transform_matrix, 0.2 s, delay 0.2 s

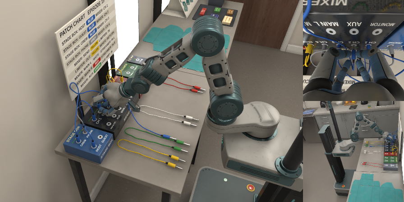R 693 135 957, 72 -1 -69, 49 71 50, 25, tips 0 -22 158, 22 0 157, 0 23 158, -22 0 158. Base. Camera 215 845 1758, 24 -69 -68, -94 -35 2
matrix: -0.489 0.492 0.721 0.693 0.701 0.713 -0.011 0.135 -0.519 0.500 -0.693 0.957; gripper: 0.025; thumb: 0.000 -0.022 0.158; index: 0.022 0.000 0.157; middle: 0.000 0.023 0.158; ring: -0.022 0.000 0.158
base: 0.000 0.000 0.000

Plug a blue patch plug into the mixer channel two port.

matrix: -0.489 0.492 0.720 0.693 0.701 0.713 -0.011 0.135 -0.519 0.499 -0.694 0.957; gripper: 0.012; thumb: 0.000 -0.016 0.158; index: 0.018 0.000 0.158; middle: 0.000 0.015 0.158; ring: -0.016 0.000 0.158
